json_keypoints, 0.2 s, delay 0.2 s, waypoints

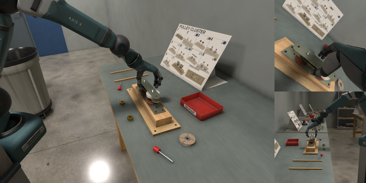R 368 -483 113, 1 1 -100, 50 -87 0, 54, tips 15 12 125, 21 81 126, 4 80 125. Base. Camera -323 -593 505, 84 20 -51, 19 -98 -7
{"arm": {"points": [366.5, -483.8, 233.4, 349.9, -451.3, 113.4, 386.4, -515.0, 113.5], "thumb": [15.1, 12.1, 124.7], "index": [21.4, 80.7, 125.6], "middle": [3.8, 80.5, 125.2]}, "base": [0.0, 0.0, 0.000]}

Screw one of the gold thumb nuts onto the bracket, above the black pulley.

{"arm": {"points": [366.3, -483.1, 241.4, 349.0, -448.8, 121.3, 387.7, -515.7, 121.5], "thumb": [15.1, 11.0, 124.5], "index": [21.3, 82.9, 125.5], "middle": [3.8, 82.3, 125.0]}, "base": [0.2, 0.0, 0.001]}
